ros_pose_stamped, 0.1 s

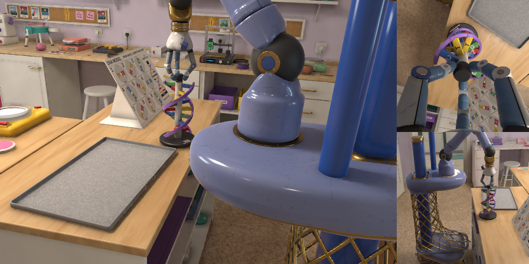R 370 -373 1008, 0 0 -100, 99 -10 0, 25, tips 0 -21 146, 17 9 146, -18 11 146. Base. Camera 84 736 1270, 17 -91 -38, -98 -20 4
pose: {position: {x: 0.3702, y: -0.3727, z: 1.0082}, orientation: {x: 0.743, y: 0.669, z: 0.000, w: 0.001}}
gripper: {position: 0.0245}
thumb: {thumb_x: 0.0000, thumb_y: -0.0209, thumb_z: 0.1461}
index: {index_x: 0.0168, index_y: 0.0095, index_z: 0.1459}
middle: {middle_x: -0.0175, middle_y: 0.0108, middle_z: 0.1464}
base: {forward: 0.0000, left: 0.0000, turn_left: 0.000}

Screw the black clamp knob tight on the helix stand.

pose: {position: {x: 0.3706, y: -0.3718, z: 1.0079}, orientation: {x: 0.875, y: 0.485, z: 0.000, w: 0.001}}
gripper: {position: 0.0095}
thumb: {thumb_x: 0.0000, thumb_y: 0.0028, thumb_z: 0.1336}
index: {index_x: -0.0099, index_y: -0.0056, index_z: 0.1280}
middle: {middle_x: 0.0108, middle_y: -0.0079, middle_z: 0.1273}
